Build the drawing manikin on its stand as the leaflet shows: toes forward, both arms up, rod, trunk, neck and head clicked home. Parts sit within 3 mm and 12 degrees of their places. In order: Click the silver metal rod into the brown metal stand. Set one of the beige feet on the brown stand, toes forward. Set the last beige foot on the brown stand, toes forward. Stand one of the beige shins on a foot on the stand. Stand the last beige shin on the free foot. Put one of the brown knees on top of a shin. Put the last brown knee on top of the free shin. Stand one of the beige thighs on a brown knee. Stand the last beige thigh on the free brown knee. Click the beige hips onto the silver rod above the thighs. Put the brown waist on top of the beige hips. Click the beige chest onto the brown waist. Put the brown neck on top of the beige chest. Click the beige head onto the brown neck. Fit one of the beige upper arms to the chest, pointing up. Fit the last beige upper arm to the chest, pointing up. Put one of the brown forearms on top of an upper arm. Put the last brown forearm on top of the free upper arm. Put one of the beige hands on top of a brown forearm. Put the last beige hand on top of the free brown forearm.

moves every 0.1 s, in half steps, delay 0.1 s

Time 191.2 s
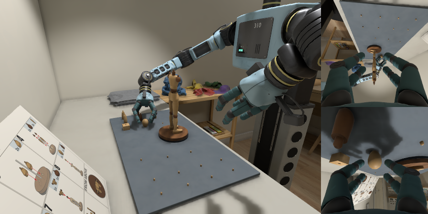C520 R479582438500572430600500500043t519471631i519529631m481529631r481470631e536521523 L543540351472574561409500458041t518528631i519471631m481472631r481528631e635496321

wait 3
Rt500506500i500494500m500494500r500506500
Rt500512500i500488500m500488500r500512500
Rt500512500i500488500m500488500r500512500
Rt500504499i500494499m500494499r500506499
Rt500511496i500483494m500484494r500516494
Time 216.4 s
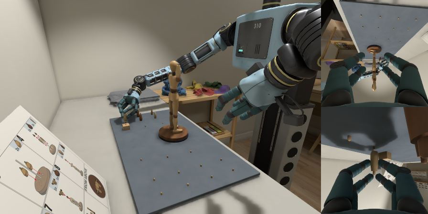C520 R453578450472550418594500467013t518485631i519514631m481510629r481490630e539527519 L543540351472574561409500458041t518528631i519471631m481472631r481528631e635497321

R553392480498474500500
R559388479498472500500
R561388476498470500500
R561388476500470500500
R563388476500470500500
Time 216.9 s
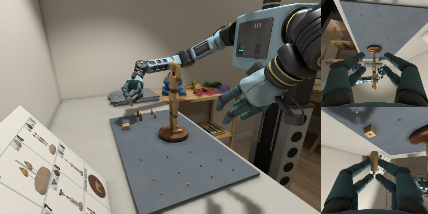C520 R464555446486550415599500484013t518485631i519514631m481510629r481490630e539521530 L543540351472574561409500458041t518528631i519471631m481472631r481528631e635497321

R563388476500470500500
R565390476498470498500
R570396472498470498500
R578404469498470498500
R589414463500470500500
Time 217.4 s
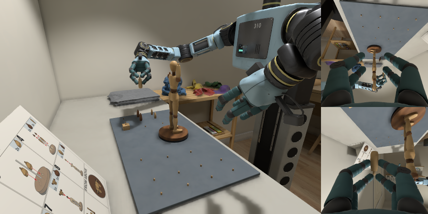C520 R477533440504550414600500504013t518485631i519514631m481510629r481490630e537513533 L543540351472574561409500458041t518528631i519471631m481472631r481528631e635497321

R598426459500470500500
R606438458500472500500
R608448457498472498500
R597456461498474498500
R582464468498478498500
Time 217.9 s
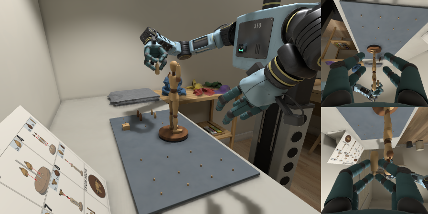C520 R498518432521551416597500524013t518485631i519514631m481510629r481490630e535509534 L543540351472574561409500458041t518528631i519471631m481472631r481528631e635497321

R551476480
R527488491500492500500
hold
hold
hold
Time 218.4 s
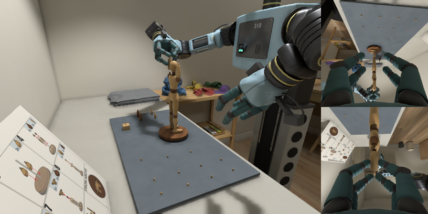C520 R508513427529550419594500534013t518485631i519514631m481510629r481490630e534508532 L543540351472574561409500458041t518528631i519471631m481472631r481528631e635497321

R502506502
R502512502
R502516502
R503518504
R503516504
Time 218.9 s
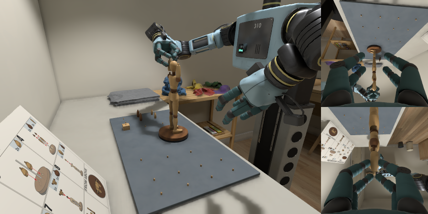C520 R508515427529550419594500534013t518485631i519514631m481510629r481490630e534509532 L543540351472574561409500458041t518528631i519471631m481472631r481528631e635497321

R503516504
hold
hold
hold
hold
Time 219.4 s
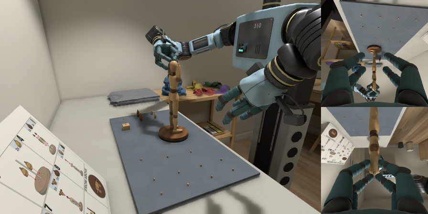C520 R508517427529550419594500534013t518485631i519514631m481510629r481490630e535510532 L543540351472574561409500458041t518528631i519471631m481472631r481528631e635497321

Ri500496499
Rt500501500i500499500
Rt500499500i500501500m500501500r500499500
Rt500497500i500503500m500504500r500496500
Rt500495499i500505499m500506500r500494500
Rt500494500i500506500m500508501r500492501
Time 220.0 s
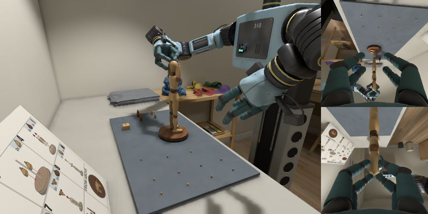C520 R509517427529550419594500534017t518483632i519516632m481512629r481488630e535510532 L543540351472574561409500458041t518528631i519471631m481472631r481528631e635497321

Rt500496500i500504500m500507501r500493501
Ri500502500m500506501r500495501
Rr500496501
hold
Rt500501500
hold
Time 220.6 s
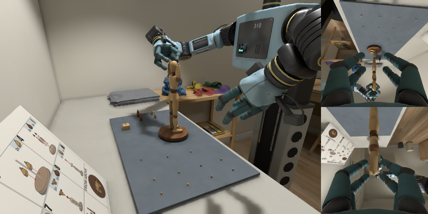C520 R509517427529550419594500534026t518479631i519521631m481520631r481479631e535510532 L543540351472574561409500458041t518528631i519471631m481472631r481528631e635497321

hold
R492498524500502500500
R485500550502504502500
R475520574505508503500
R472544587509510502500
R468566591511514502500
R468576591511514502500
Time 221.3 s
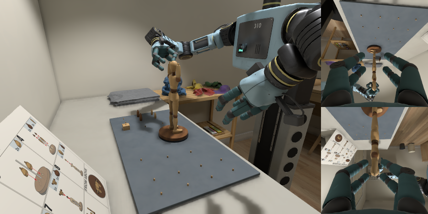C520 R505520437525552419595501530026t518479631i519521631m481520631r481479631e539510539 L543540351472574561409500458041t518528631i519471631m481472631r481528631e635497321

R468582589511514502500
R465584586513514504500
R460586579513514504500
R452588570513514502500
R442590558513514502500
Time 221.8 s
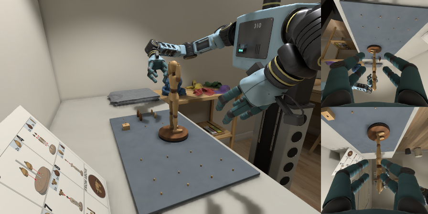C520 R497538456516559421598500520026t518479631i519521631m481520631r481479631e547511548 L543540351472574561409500458041t518528631i519471631m481472631r481528631e635497321

R436592547513514502500
R430592538513514502500
R427592532513516502500
R424592531513516502500
R424592529513516504500
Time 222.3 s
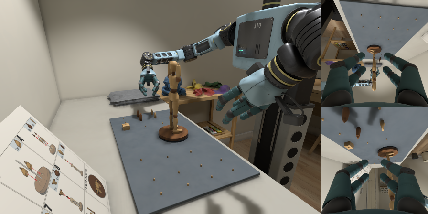C520 R483558466508565425599499510026t518479631i519521631m481521631r481479631e545515544 L543540351472574561409500458041t518528631i519471631m481472631r481528631e635497321

R428586528513514504500
R435578524511514502500
R456552516509510502500
hold
hold
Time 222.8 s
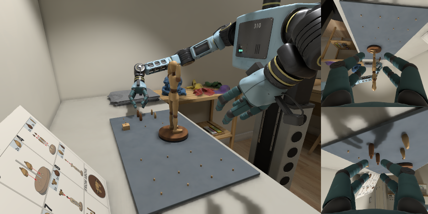C520 R468576472501571429600499501026t518479631i519521631m481521631r481479631e539519532 L543540351472574561409500458041t518528631i519471631m481472631r481528631e635497321

hold
R500498500
hold
hold
hold
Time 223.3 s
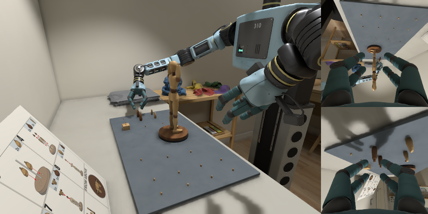C520 R467577472500572430600500500026t518479631i519521631m481521631r481479631e539519531 L543540351472574561409500458041t518528631i519471631m481472631r481528631e635497321

R503518495
R502538489
R503548485
R502542487
R502528491
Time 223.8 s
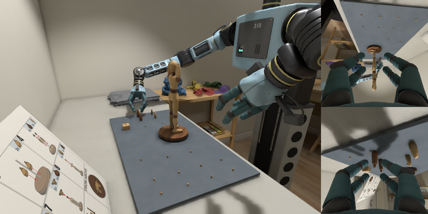C520 R467582471500572430600500500026t518479631i519521631m481521631r481479631e538521528 L543540351472574561409500458041t518528631i519471631m481472631r481528631e635497321

hold
hold
hold
hold
Rt500506500i500494500m500490501r500505500
hold
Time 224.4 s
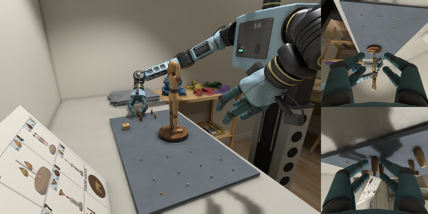C520 R467585469500572430600500500026t518479631i519521631m481521631r481479631e538522526 L543540351472574561409500458041t518528631i519471631m481472631r481528631e635497321

Rt500506500m500495500r500505500
Rt500506500i500494500m500496500r500505500
Ri500495500r500505500
Rt500502499i500497499m500497499r500502499
Rt500503498i500494497m500495498r500504498
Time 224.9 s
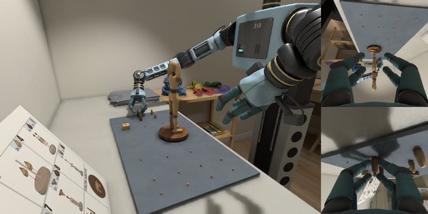C520 R467585469500572430600500500012t518487632i519515632m481512631r481486631e538522526 L543540351472574561409500458041t518528631i519471631m481472631r481528631e635497321

hold
Rt500505499i500493498m500495499r500504499
hold
hold
hold
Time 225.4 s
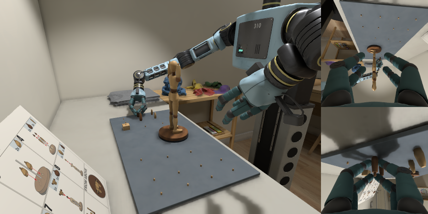C520 R467585469500572430600500500011t518488631i519514631m481506630r481491629e538522526 L543540351472574561409500458041t518528631i519471631m481472631r481528631e635497321

hold
R502484502
R504468499t500504499i500494498r500499500
R509440492t500503499m500501500
R519420482
R530402474i500495498
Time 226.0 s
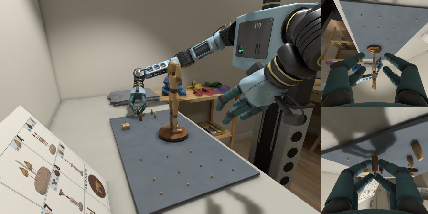C520 R467581469499572431600500500011t518488632i519515632m481506630r481490630e538521529 L543540351472574561409500458041t518528631i519471631m481472631r481528631e635497321

R536394467
R542390462i500494498
R541390460t500504498i500493498m500499499r500501500
R543388457m500498499
R543388457
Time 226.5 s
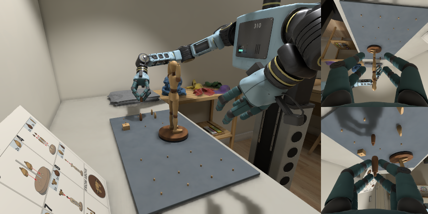C520 R474559462499572431600501499011t518488632i519515632m481506630r481490630e541514539 L543540351472574561409500458041t518528631i519471631m481472631r481528631e635497321

R543388457r500501500
R541388458
R543390457e486460499
R546394455
R553400449
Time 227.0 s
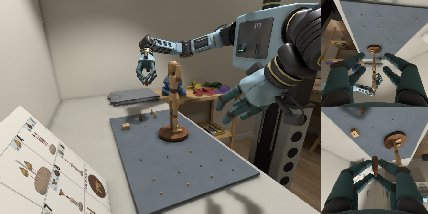C520 R482536453499572431600501499011t518488631i519515632m481505629r481491630e540507541 L543540351472574561409500458041t518528631i519471631m481472631r481528631e635497321

R558408442
R565418435
R570426430
R573434425
R573438425
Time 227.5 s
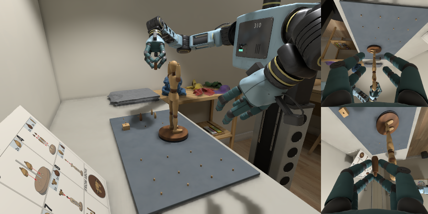C520 R494516440499572431600501499011t518488631i519515632m481505629r481491630e536500538 L543540351472574561409500458041t518528631i519471631m481472631r481528631e635496321

R565446435
R555456447
R535472469
hold
R506496499
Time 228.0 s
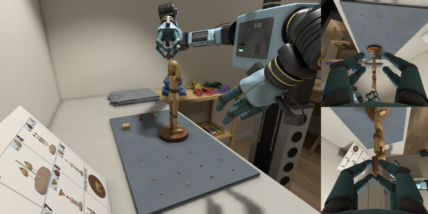C520 R507506426499572431600500500011t518488631i519515632m481505629r481491630e531496531 L543540350472574561409500458041t518528631i519471631m481472631r481528631e635496321

hold
hold
hold
R503504504497500496500
R501510504497500494500
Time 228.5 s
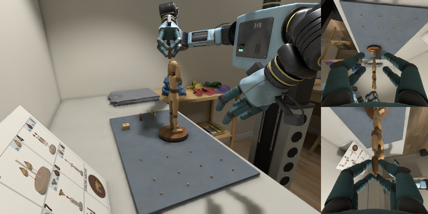C520 R508506425500572430600500500011t518488631i519515632m481505629r481491630e531496531 L543540351472574561409500458041t518528631i519471631m481472631r481528631e635496321

R501516504i500492497
R501518504
R502518502
R502516502
hold
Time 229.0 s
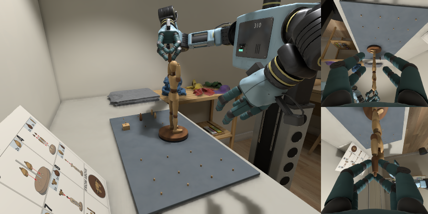C520 R507509426501571429600498500010t518488631i519514632m481505629r481491630e531498531 L543540351472574561409500458041t518528631i519471631m481472631r481528631e635496321

hold
hold
hold
Rt500502500i500496499
Rt500501500i500501500m500499500
Rt500498500i500502500m500502500r500498500
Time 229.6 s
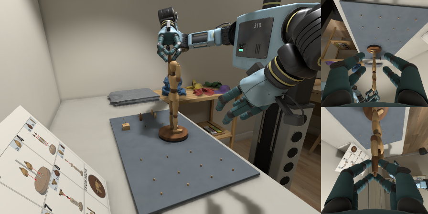C520 R507510426501571430600498500011t518487632i519515632m481505629r481491630e532498532 L543540351472574561409500458041t518528631i519471631m481472631r481528631e635496321

Rt500496500i500504500m500505500r500495500
Rt500492500i500507500m500511501r500492501
Ri500504500m500511502r500492501
Rt500497499m500509501
Ri500499499
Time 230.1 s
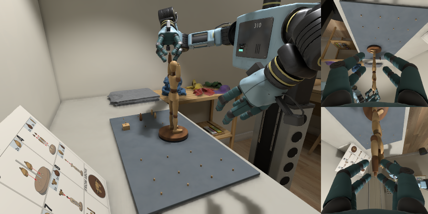C520 R507510426501571430600498500025t518480632i519521632m481515631r481483631e532498532 L543540351472574561409500458041t518528631i519471631m481472631r481528631e635496321

Rm500503500r500498500
hold
hold
R503492526
R502482553
R500476586
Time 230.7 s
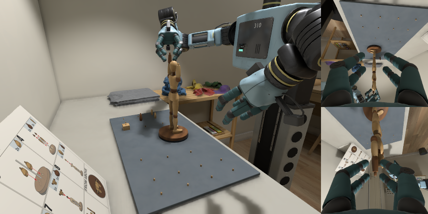C520 R507509427501571430600498500023t518480631i519520631m481519631r481481631e532498532 L543540350472574561409500458041t518528631i519471631m481472631r481528631e635496321

R493478605
R481506605
R466538592
R455572563
R446594539502500502500
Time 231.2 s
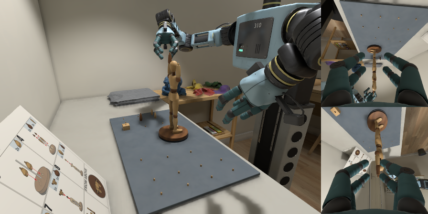C520 R504510447501571429600498500023t518480631i519520631m481519631r481480631e541498545 L543540351471574561409500458041t518528631i519471631m481472631r481528631e635497321

R445606523
R444610517
R446610514500500502500
R446610514
R446610514
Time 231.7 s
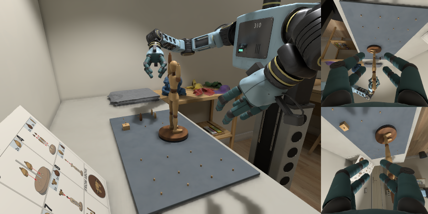C520 R492533452502571430600498500023t518480631i519520631m481519631r481480631e543505546 L543540351472574561409500458041t518528631i519471631m481472631r481528631e635496321

R446610514
R445610512
R445610512503502504500
R446610514
R448608518
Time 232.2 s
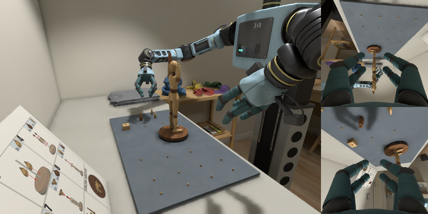C520 R479557454501571430600499501023t518480631i519520631m481519631r481480631e541514539 L543540351472574561409500458041t518528631i519471631m481472631r481528631e635497321

R460606524
R471594528
R484566523502500502500
hold
hold
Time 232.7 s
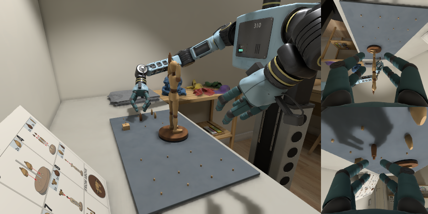C520 R472576459501572430600499501023t518480631i519520631m481519631r481480631e539520531 L543540351472574561409500458041t518528631i519471631m481472631r481528631e635497321

hold
hold
R503520495
R502538489
R504548487
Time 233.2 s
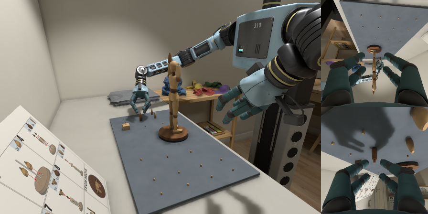C520 R472578459501572431600500501023t518480631i519520631m481519631r481480631e539521530 L543540351472574561409500458041t518528631i519471631m481472631r481528631e635497321

R502542487
R503526493500502502500
R502512498
hold
hold
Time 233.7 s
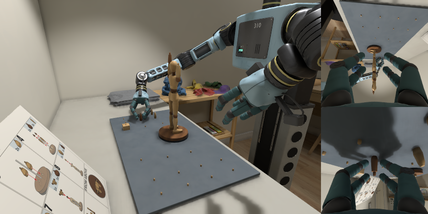C520 R472585457500572431600500500023t518480631i519520631m481519631r481480631e539524526 L543540351472574561409500458041t518528631i519471631m481472631r481528631e635497321

hold
Rt500505500i500495500m500496500r500504500
Rt500509500
Rt500504500m500496500r500504500
Rt500504500i500495500m500496500r500504500
Rt500499500i500500501m500496500r500504500
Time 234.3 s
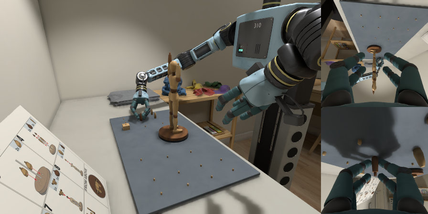C520 R472585457500572431600500500013t518486631i519516631m481515631r481484631e539524526 L543540351472574561409500458041t518528631i519471631m481472631r481528631e635497321

Ri500501500m500496500r500504500
Rt500502499i500495498m500498499r500502499
Rt500504499i500493498m500497499r500503499
hold
hold
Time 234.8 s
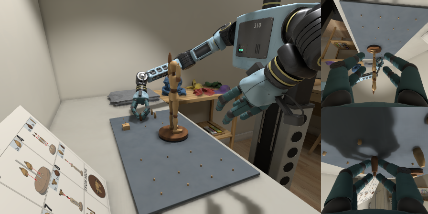C520 R472585457500572431600500500011t518487631i519514631m481511630r481489630e539524526 L543540351472574561409500458041t518528631i519471631m481472631r481528631e635497321

R502484502i500495498
R502466502
R502436502
R502410500
R506390497
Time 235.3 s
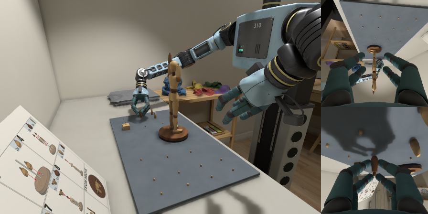C520 R472578457500572431600500500011t518487631i519514631m481510630r481490630e539522528 L543540351472574561409500458041t518528631i519471631m481472631r481528631e635497321

R513380492
R519376482
R526376475
R531380470
R536382465
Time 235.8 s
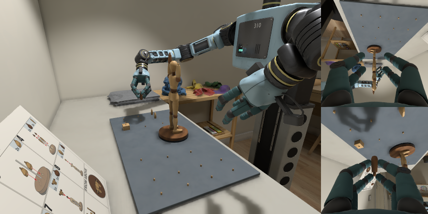C520 R475553453499572431600501499011t518487631i519514631m481510630r481490630e538514535 L543540351472574561409500458041t518528631i519471631m481472631r481528631e635497321

R540384462
R540384462498498498500
R540384462e483456495
R539384460
R539384460
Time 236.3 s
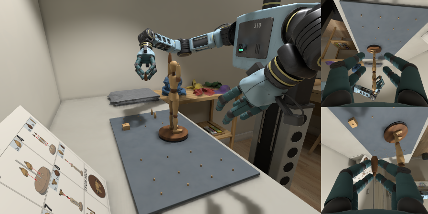C520 R483529445500572431600500500011t518487631i519514631m481510630r481490630e536505537 L543540351472574561409500458041t518528631i519471631m481472631r481528631e635497321

R539384460
R541386460
R546392455
R557408444
R568428430
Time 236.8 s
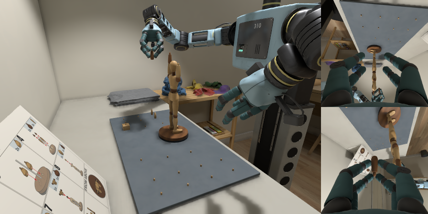C520 R491505436500572431600500500011t518487631i519514631m481510630r481490630e532496533 L543540351472574561409500458041t518528631i519471631m481472631r481528631e635497321

R578458420
R583486413
R585508411
R579524414
R563536425
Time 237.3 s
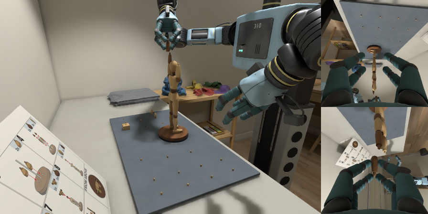C520 R507499417500572431600500500011t518487631i519514631m481510630r481490630e528491523 L543540350472574561409500458041t518528631i519471631m481472631r481528631e635497321

R544542443
R524532467
R512518486
hold
hold
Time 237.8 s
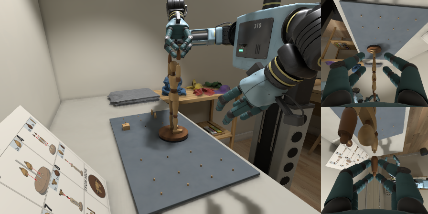C520 R514505407500572430600500500011t518487631i519514631m481510630r481490630e526493517 L543540350472574561409500458041t518528631i519471631m481472631r481528631e635497321

hold
R502504502
R502510502
R502516502
R501518504
R501518504
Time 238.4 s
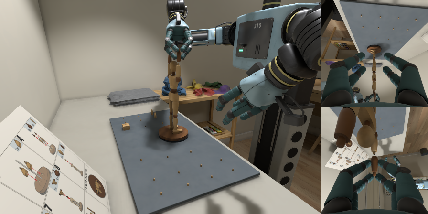C520 R515507407500572430600500500011t518487631i519514631m481510630r481490630e526494517 L543540350472574561409500458041t518528631i519471631m481472631r481528631e635497321

R503516504
hold
R502504502
hold
hold
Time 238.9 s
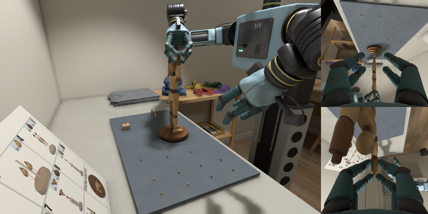C520 R515510407500572430600500500011t518487631i519514631m481510630r481490630e526495517 L543540350472574561409500458041t518528631i519471631m481472631r481528631e635497321

hold
Rt500502500i500498500
Rt501500500i500501500
Rt500498500i500502500m500502500r500498500
Rt500495500i500504500m500505500r500495500
Rt500494500i500505500m500508501r500493501
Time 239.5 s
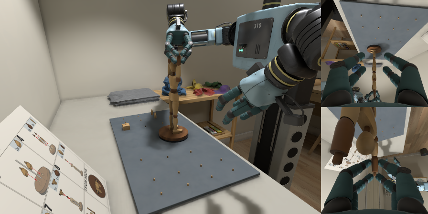C520 R515510407500572430600500500013t519486631i519515631m481510630r481490630e526495517 L543540351472574561409500458041t518528631i519471631m481472631r481528631e635497321

Ri500504500m500507501r500493501
Rt500498500m500505501r500495501
hold
Rm500502500r500498500
hold
Rr500499500
Rm500501500
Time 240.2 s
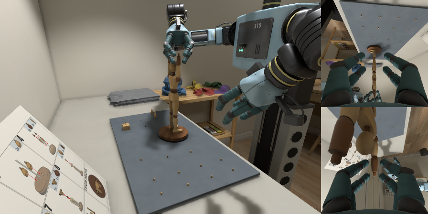C520 R515510407500572430600500500024t519480631i519520631m481520631r481481631e526495517 L543540350472574561409500458041t518528631i519471631m481472631r481528631e635497321

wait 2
R501474516502504500500
R502446530504508499500
R498418551506518501500
R495412568510526500500
R482440587512532498500
R470480601512534498500
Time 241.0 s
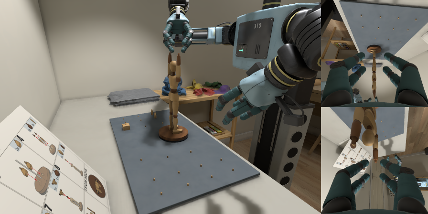C520 R514499414494574433600500492024t519480631i519520631m481520631r481481631e527489521 L543540350472574561409500458041t518528631i519471631m481472631r481528631e635497321

R459524607512536498500
R455554608514536497500
R455572604513536495500
R454580600513536493500
R457584596513534493500
